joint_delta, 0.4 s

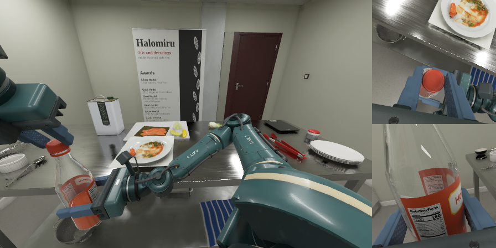R joints 95 60 -115 135 -33 -29 -66, 439 -53 151, 64 76 -9, 77 -64 1, 65. L joints 144 15 -106 99 -65 59 49, 430 -61 313, 48 -33 -81, -55 -84 1, 30. Torso joints 374. Camera 91 -69 439, 61 -69 -39, -75 -67 0

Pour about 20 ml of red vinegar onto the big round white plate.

R500501501501499499500490 L503500507488509513492470
